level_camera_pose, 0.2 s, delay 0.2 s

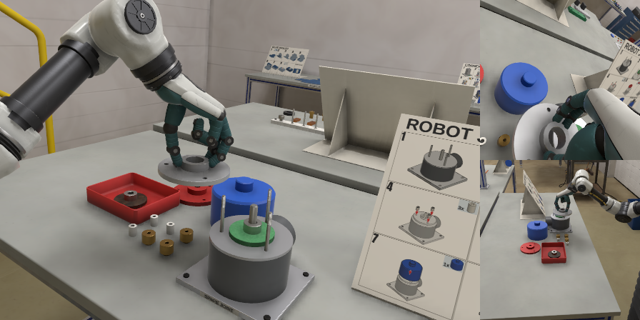R -57 206 583, -1 100 0, 92 1 38, 38, tips 15 20 124, 24 73 125, 5 73 126, -10 43 56, -22 41 51. Base. Camera 387, 3 33 94, 100 -8 0
R486552396499600500592501538038t500500500i500500500m500500500r500500500l500500500 B500500500

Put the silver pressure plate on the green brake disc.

R502551385499600500594501534023t502525493i499487497m500486496
